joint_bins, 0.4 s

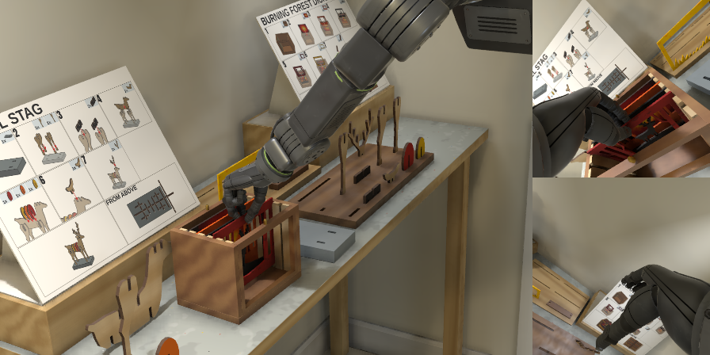R joints 126 27 -99 112 -94 81 -95, 473 -25 519, 0 0 -100, 100 0 0, 81, tips 13 -10 103, 18 89 104, 3 89 105, -11 90 102, -24 88 86. L joints 78 102 -128 114 -16 -19 101, 346 473 151, 15 3 -99, -99 -8 -15, 1, tips 12 -32 104, 20 -45 105, 4 -46 105, -9 -36 47, -18 -35 42. Torso joints 877. Base. Camera -469 1533 763, 54 -75 -38, -82 -57 -5

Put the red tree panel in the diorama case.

128 128 128 128 128 128 128 255 128 128 128 128 128 128 128 128 128 128 128 128 128 128 128 128 128 128 128 128 128 128 12 129 129 128 128 127 128 128 127 128 128 128 129 128 128 129 128 128 128 128
